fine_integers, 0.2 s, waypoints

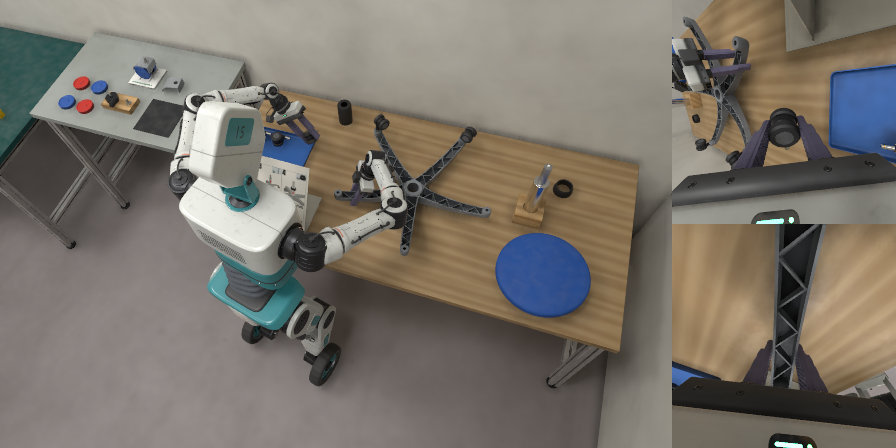R 481 -93 55, -22 30 -93, -80 -60 0, 38. L 592 164 165, 8 -57 -82, -25 79 -57, 49. Base. Camera -418 -763 1806, 38 33 -87, 53 -84 -9
48119,-9312,5473,-26155,13097,5074,3810,59174,16368,16457,4088,-29666,9442,4930,0,0,0

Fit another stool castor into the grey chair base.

49811,-8644,6062,-25177,14303,5147,2772,58889,15052,16973,6092,-28518,9722,3933,-4,-1,-1
